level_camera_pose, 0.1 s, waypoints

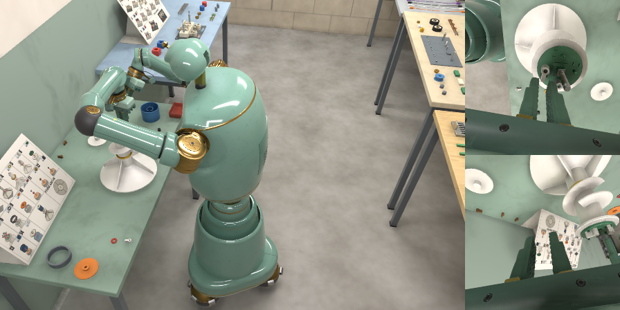R -468 982 1374, -46 76 -45, 70 0 -71, 20. L -433 982 1233, 0 100 0, -93 0 36, 12. Base. Camera 1992, 0 69 73, 100 0 0
R383746593454576455570500429020 L392745558500600500407500536012 B500500500

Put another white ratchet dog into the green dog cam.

L392738558500600500407500536012 B501500500
